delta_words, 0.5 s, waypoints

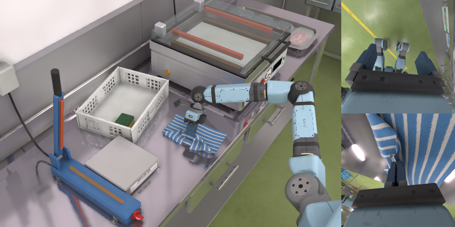R 98 1186 1222, -19 93 -32, 46 37 81, 2. L -30 1041 435, 0 100 0, -15 0 99, 94. Camera 2071, 1 66 75, 100 -1 0

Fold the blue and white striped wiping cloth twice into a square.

R left 4 down 2 near 7 tipaway 3 tipright 2 close 2 L right 0
